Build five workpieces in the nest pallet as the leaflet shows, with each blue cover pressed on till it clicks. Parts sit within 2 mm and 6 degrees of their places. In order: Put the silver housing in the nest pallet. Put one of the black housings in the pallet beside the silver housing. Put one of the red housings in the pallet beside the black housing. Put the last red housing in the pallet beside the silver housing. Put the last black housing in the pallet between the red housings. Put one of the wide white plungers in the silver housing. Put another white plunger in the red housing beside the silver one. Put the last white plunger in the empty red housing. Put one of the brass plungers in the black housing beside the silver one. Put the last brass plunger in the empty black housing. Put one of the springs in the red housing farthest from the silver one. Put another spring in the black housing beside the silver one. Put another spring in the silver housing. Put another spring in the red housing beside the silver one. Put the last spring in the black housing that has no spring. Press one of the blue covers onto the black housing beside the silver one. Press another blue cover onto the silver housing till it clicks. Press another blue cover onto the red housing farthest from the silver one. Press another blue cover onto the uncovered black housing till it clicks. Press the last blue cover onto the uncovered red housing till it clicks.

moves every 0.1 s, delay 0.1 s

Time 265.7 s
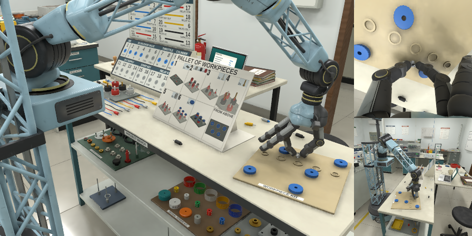C524 R605634478494600502402494518009t500483676i530621660m500517678r470622659e525495441

Rt500506498i500495504m500491497r500494505
Rt500505498i500494505r500493506
Ri500494504r500493505
R500498501i500495504r500495504
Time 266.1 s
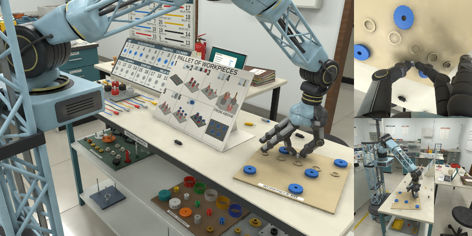C524 R605634478494600502402494518008t500484676i530616664m500515678r470617664e525495441

R500494501r500497502
R500488501i500495503
R500482501t500503499i500498501
R500474501t500503499
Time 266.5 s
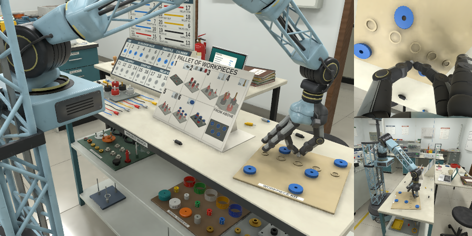C524 R606632478494600502402494518001t500487675i530611668m500511676r470609670e524494441

R499468501500500501500r500503498
R495461501
R488459501m500496499
R472466500
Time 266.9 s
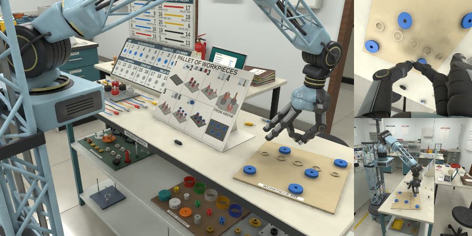C524 R605621479494600502402494518000t500487675i530605672m500511677r470608670e520486441

R456478497500499501500
R440489497m500495498
R430495498t500503500
R423497505500499502500
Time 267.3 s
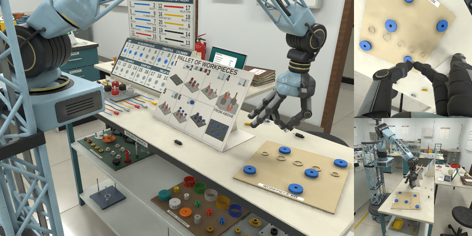C524 R588609478494600501402494517000t500487675i530605672m500511677r470611669e509469438

R420497514
R421497524500498502500t500503499m500494498
R423496533500498502500
R427495542500498502500t500503499
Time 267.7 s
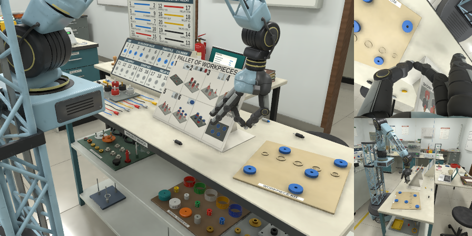C524 R556608483493600501401493515000t500488675i530605672m500511677r470611669e495453441

R432495549501498502500
R436497553501498502500
R440500555500498502500
R443500556500498502500
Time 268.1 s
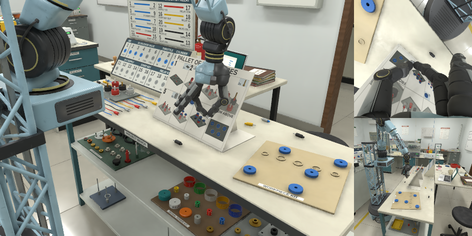C524 R530606499492600501401492513000t500488675i530605672m500511677r470611668e485443453

R445498557500498502500
R447499555501498502500
R449502554501498502500e499502532
R452503555501498502500m500493497e501505533
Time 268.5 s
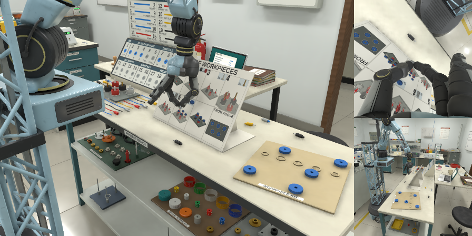C524 R504605525491600501401491510000t500488675i530605672m500511678r470611668e480439469

R453503555e498505538
R451501557501498501500e493505541
R449498558501498501500
R451498558500498501500
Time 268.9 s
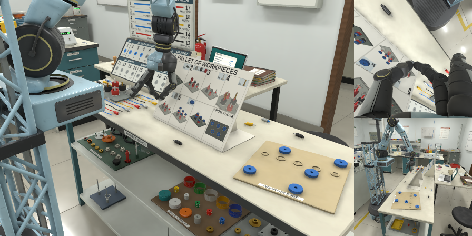C524 R483607548489599501401489508000t500488675i530605672m500511677r470611668e478441485

R453501557500498501500
R454504558501498501500
R454504559501498501500
R454501562501498501500
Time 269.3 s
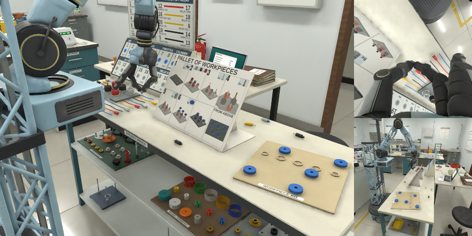C524 R463607572488599500401489505000t500488675i530605672m500511677r470611668e474444504

R453499567501498501500
R454498570
R456500568501499501500
R458501564501499501500
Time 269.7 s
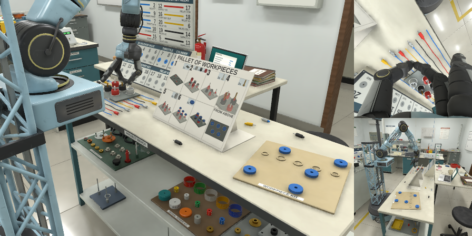C524 R444607600488599500401488503000t500488675i530605672m500511677r470611668e468452524

R460501560501498501500
R461501557
R464502555
R468503551
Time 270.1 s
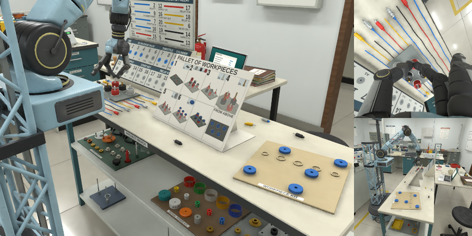C524 R426607626486599499401486501000t500488675i530605672m500511677r470611668e460463542

R472503545501500501500
R477506538
R483512529
R488518520
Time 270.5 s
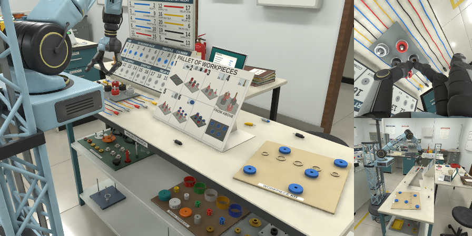C524 R414609645485599499401485501000t500488675i530605672m500511677r470611668e453474555

R494520511
R498518505
R500512501
R500506500
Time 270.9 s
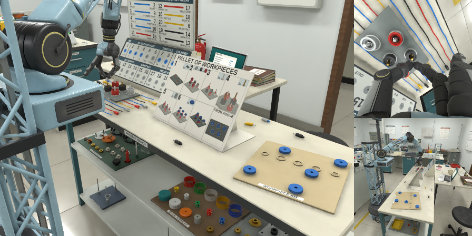C524 R411616651485599499401485501000t500488675i530605672m500510677r470611668e450482561

R500502500
hold
hold
Rm500492496
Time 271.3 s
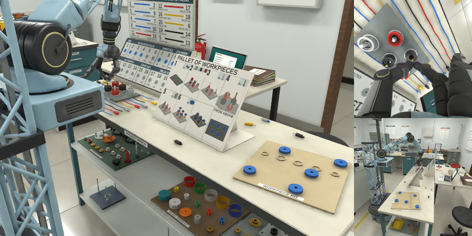C524 R411619651485599500401485501000t500488675i530605672m500510677r470611668e450483562

R501499500500500501500
R501499500500500502500
R502499500500501504500
R502499500500502508500
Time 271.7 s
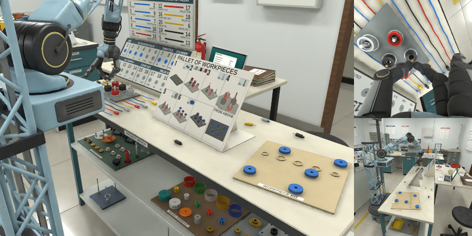C524 R411618651484599500401484501000t500488675i530605672m500510677r470611668e451483561

R503499500501503511500
R504500499501504513500
R503501499501504514500
R503501499501504515500
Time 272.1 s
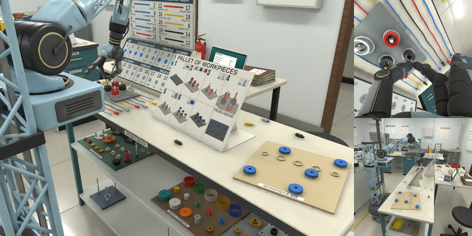C524 R411618651469595502405469505000t500488675i530605672m500510677r470611668e461487559

R503502498501503515500
R503501498501503515500
R503502498501504514500
R503502499502504513500
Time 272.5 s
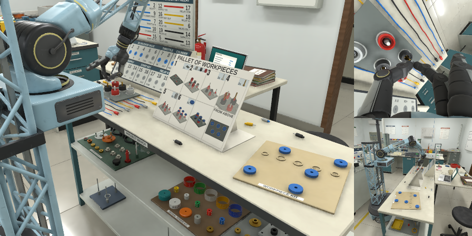C524 R412618651450587505414450509000t500488675i530605672m500510677r470611668e476495555

R502502499502503511500
R501502500501501508500
R500502500500501504500
hold
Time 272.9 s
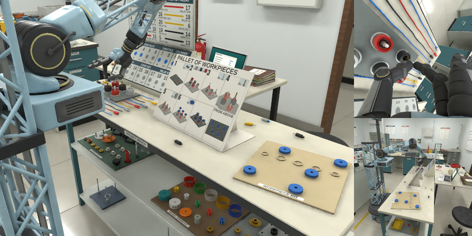C524 R413619651440579509421439511000t500488675i530605672m500510677r470611668e486504551

R500500499500500501500
hold
hold
hold
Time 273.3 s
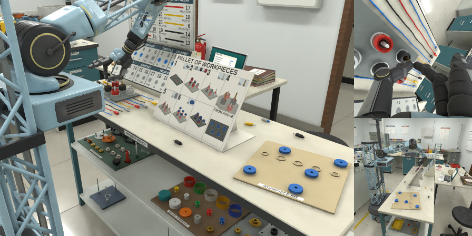C524 R413619651439579509422438511000t500488675i530605672m500510677r470611668e487505551

R500501499
R501503499
hold
R500502500
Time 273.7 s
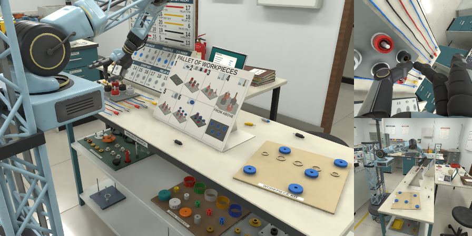C524 R413620650439579509422438511000t500488675i530605672m500510677r470611668e487506551

hold
hold
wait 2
R501500500
R501501500
